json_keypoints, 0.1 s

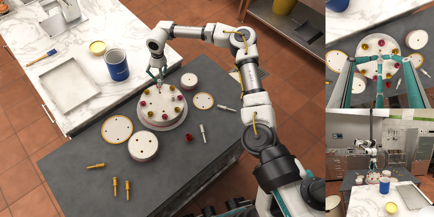R 223 -768 189, 0 0 -100, -89 46 -1, 11, tips 0 -11 199, 10 6 199, -11 7 199. Base. Camera 398 22 1258, -12 -50 -86, -96 28 -3
{"arm": {"points": [222.2, -767.1, 308.7, 236.5, -774.8, 188.8, 209.0, -760.4, 188.6], "thumb": [0.0, -10.9, 198.6], "index": [10.3, 6.2, 198.8], "middle": [-10.8, 7.0, 199.1]}, "base": [0.0, 0.0, 0.000]}

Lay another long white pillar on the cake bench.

{"arm": {"points": [216.1, -766.4, 321.1, 221.8, -773.3, 201.0, 204.0, -764.2, 201.4], "thumb": [0.0, -1.9, 195.6], "index": [-0.7, -0.8, 193.8], "middle": [1.2, -1.0, 194.1]}, "base": [0.2, 0.0, 0.000]}
